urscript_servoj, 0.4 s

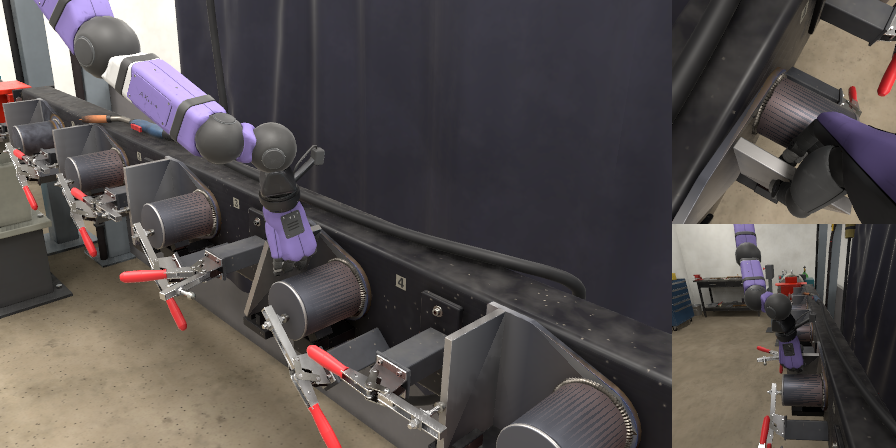R joints -17 37 34 -43 -68 68, 434 281 950, -68 28 -68, 71 1 -71, 7, tips 14 36 122, 21 57 122, 10 59 125, -12 59 121, -27 73 108. Torso joints 534. Base. Camera 1280 -346 1436, -70 61 -38, 65 76 0
servoj([-0.3029, 0.6406, 0.6019, -0.7559, -1.1926, 1.1948])
rq_move(235)
set_thumb([0.014, 0.036, 0.122])
set_index([0.021, 0.057, 0.122])
set_middle([0.010, 0.059, 0.125])
set_ring([-0.012, 0.059, 0.121])
set_little([-0.027, 0.073, 0.108])
set_torso([0.534])
set_base([0.000, 0.000, 0.0000])

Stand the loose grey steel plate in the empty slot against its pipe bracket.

servoj([-0.3230, 0.4784, 0.8829, -0.7837, -1.2371, 1.2507])
rq_move(255)
set_thumb([0.020, 0.074, 0.099])
set_index([0.020, 0.036, 0.113])
set_middle([0.005, 0.041, 0.117])
set_ring([-0.011, 0.050, 0.117])
